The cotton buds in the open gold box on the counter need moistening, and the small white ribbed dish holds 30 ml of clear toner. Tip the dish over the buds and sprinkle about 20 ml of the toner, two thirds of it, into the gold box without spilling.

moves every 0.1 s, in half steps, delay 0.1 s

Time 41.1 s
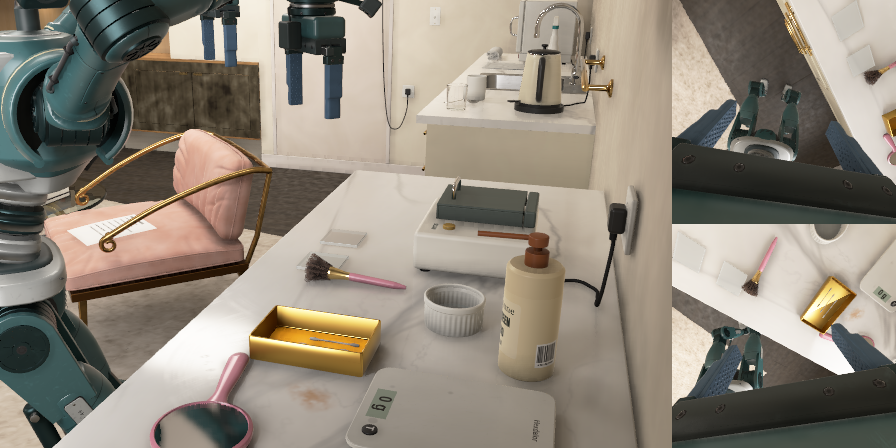C519 R491549506499600500548500412110e441513454 L446542592500600500547500412110e393497646

hold
R504502498
R508506496500502498500
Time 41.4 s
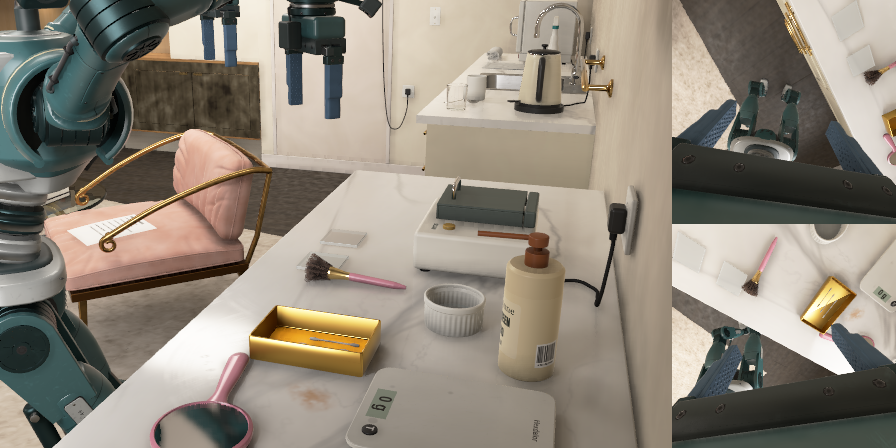C519 R491549506499600500548500412110e441513454 L446542592500600500547500412110e393497646

R518514495500506498500
R529524492500510496500
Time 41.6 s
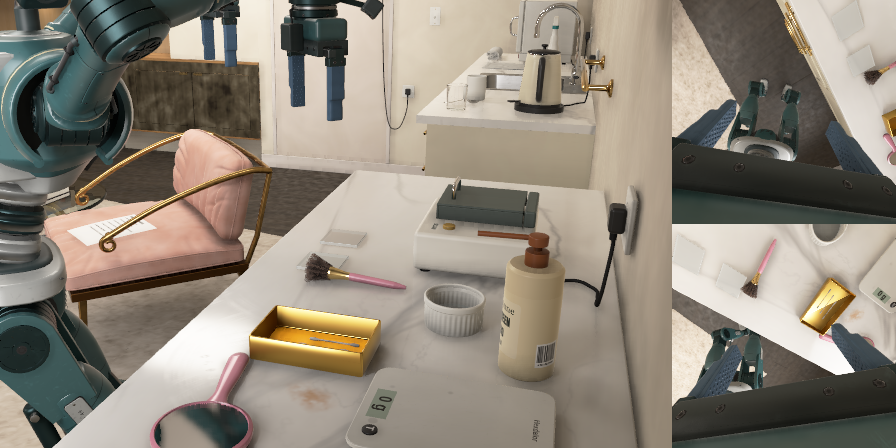C519 R492550506500600500547500412110e441514454 L446542592500600500547500412110e393497646

R541532490500512494500
R549538489500514492500
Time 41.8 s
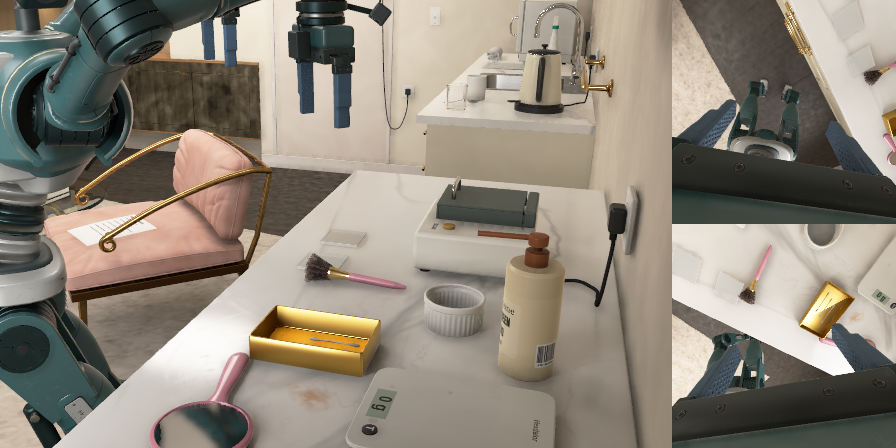C519 R496553505501600500543500410110e442514454 L446542592501600500547500412110e393497646

R555544487500518492500
R559548486501520490500
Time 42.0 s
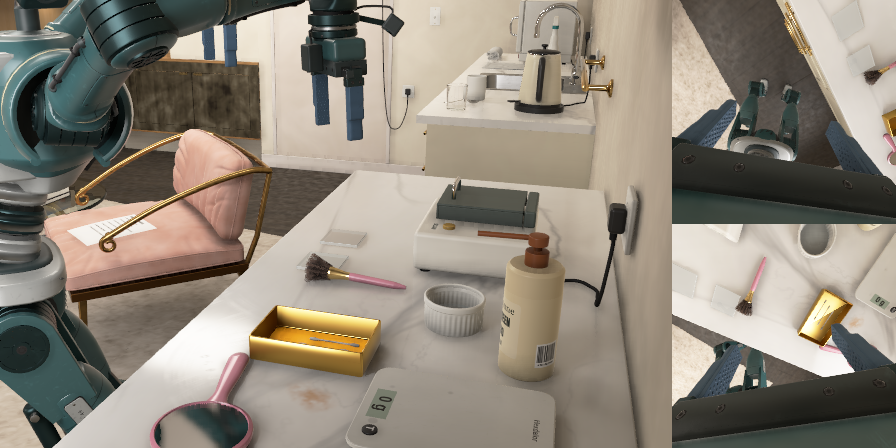C519 R502557504504600500538498408110e443515454 L446542592501600500547500412110e393497646

R561552484501522490500
R561556482503524488500
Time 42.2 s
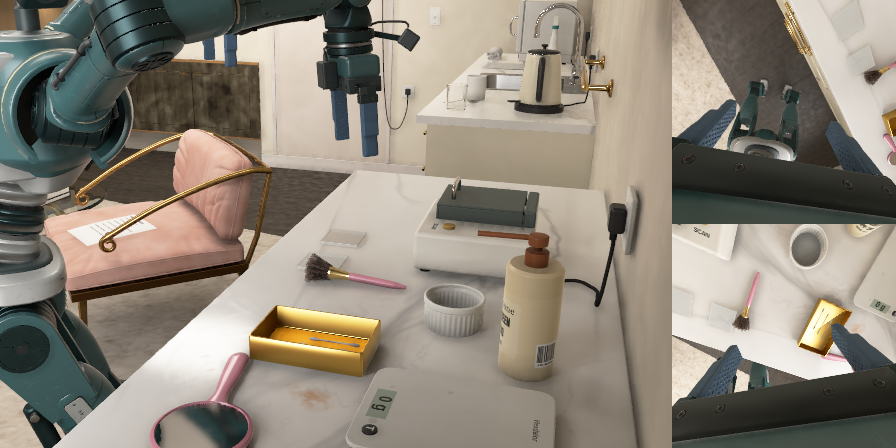C519 R508563502507600500531497405110e445516455 L446542592501600500547500412110e393497646

R559560484503524488500
R559564486501524488500
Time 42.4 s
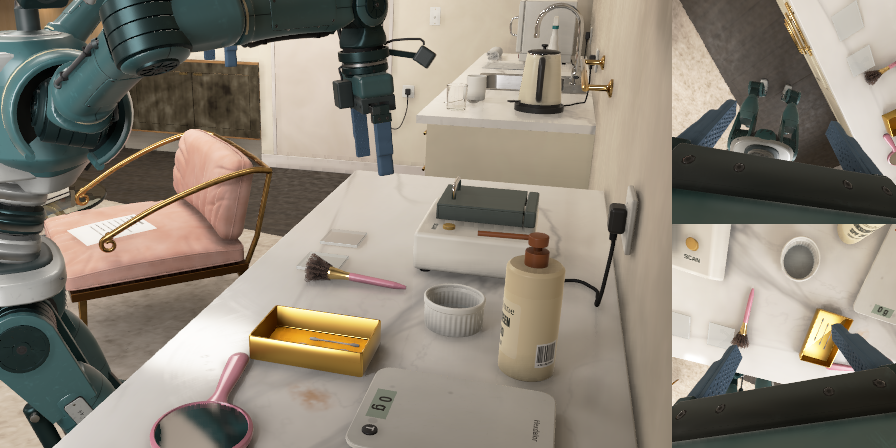C519 R515569500511599500522497402110e447518456 L446542592501600500547500412110e393497646

R557566485501526486500
R553568485501526486500
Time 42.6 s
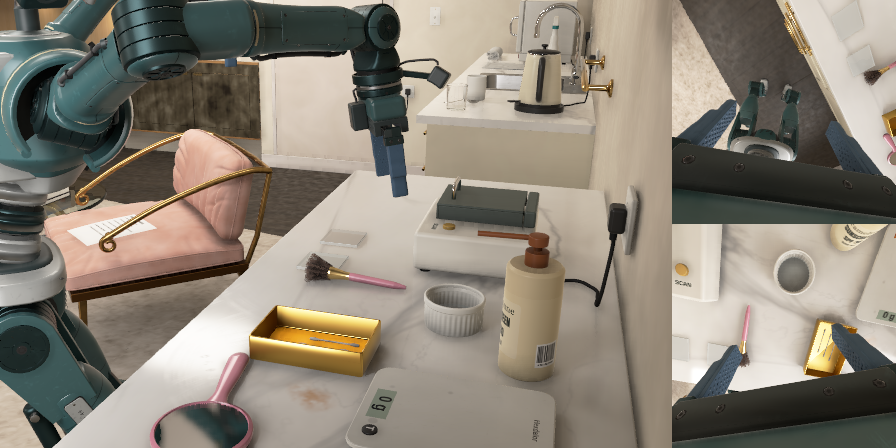C519 R521576499515599499512497401110e449519457 L446542592501600500547500412110e393497646

R549566485501526488500
R547562487501524488500
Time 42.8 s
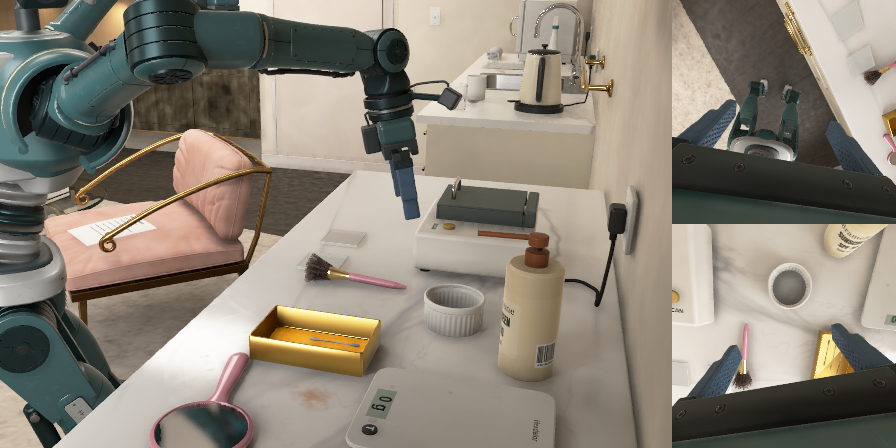C519 R527584497519598497502497400110e451520458 L446542592501600500547500412110e393497646

R541558488501522488500
R535556490503522488500
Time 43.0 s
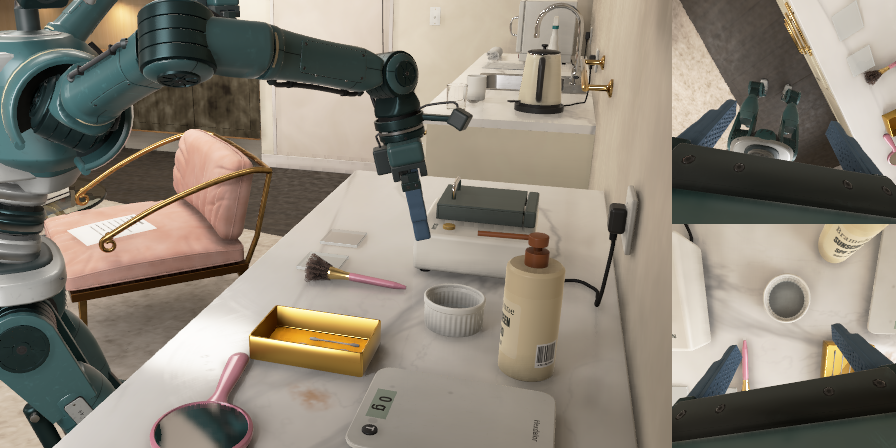C519 R531590495523597495493497400110e454521460 L446542592501600500547500412110e393497646

R529552490503520488500
R525548491501518490500
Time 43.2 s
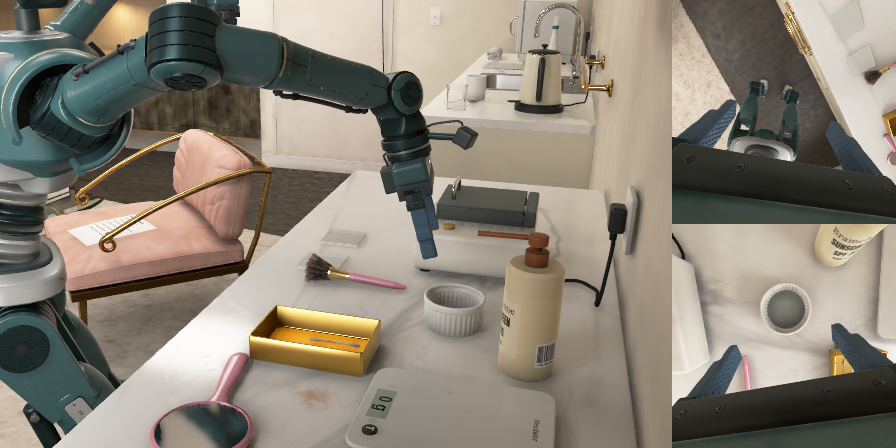C519 R535596494527596494485498401110e456523462 L446542592501600500547500412110e393497646

R520542493500516492500
R516534495500514494500
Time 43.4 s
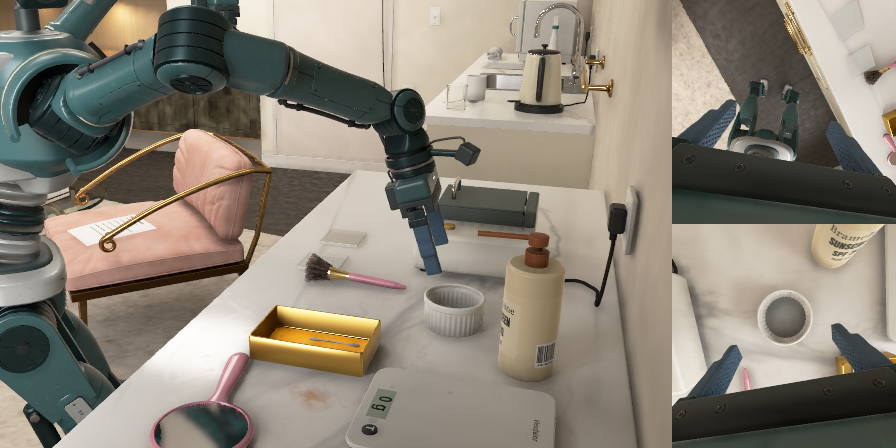C519 R537602493529595492479499402110e458524463 L446542592501600500547500412110e393497646

R512526497500510494500
R508516498500506496500
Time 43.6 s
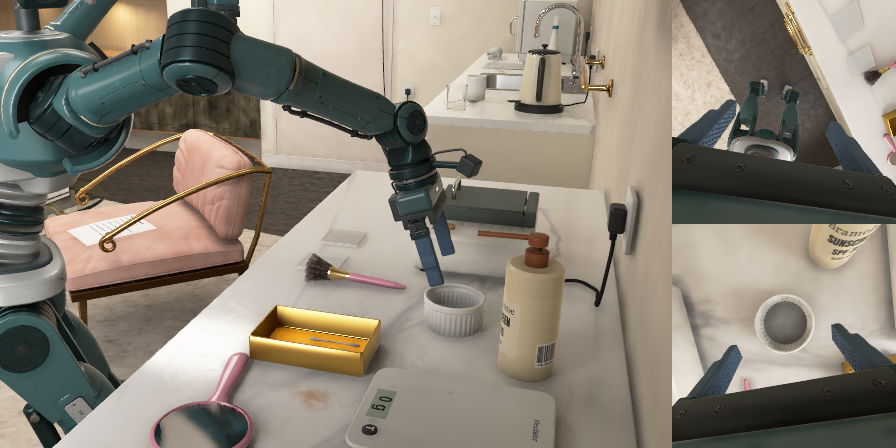C519 R539605493531595491474499404110e460525465 L446542592501600500547500412110e393497646

R504508498
hold
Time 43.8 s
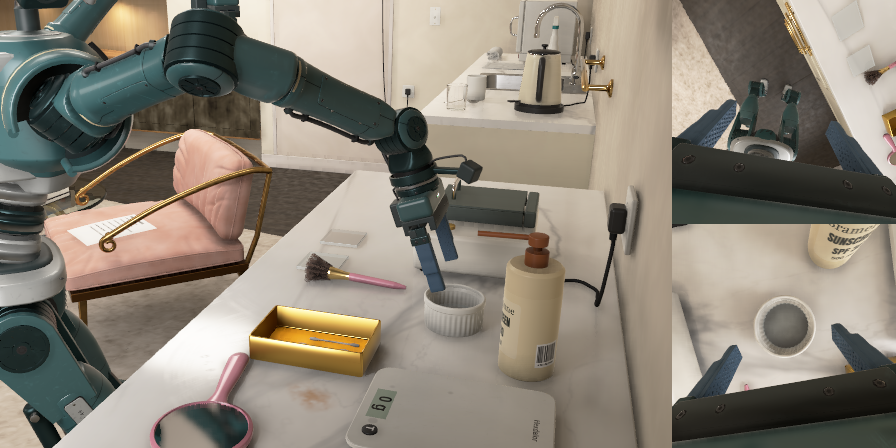C519 R540607492532594490472500404110e461525466 L446542592500600500547500412110e393497646

hold
R500502500
R502506500
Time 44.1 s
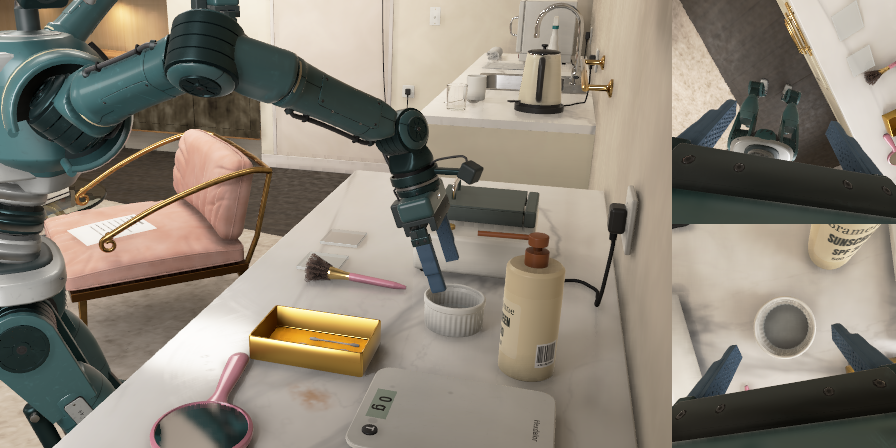C519 R540607492532594491472500404110e461525466 L446542592500600500547500412110e393497646

R504510498
R506516496
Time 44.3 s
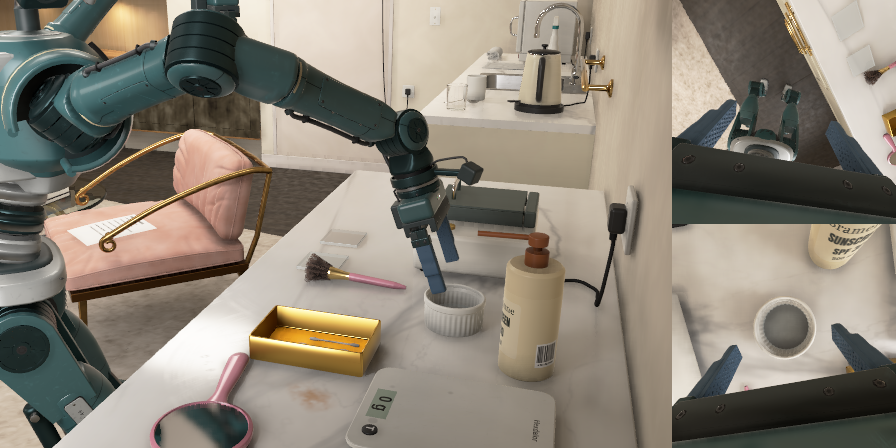C519 R540607492532594491472500404110e461525466 L446542592500600500547500412110e393497646

R508524496
R510534497
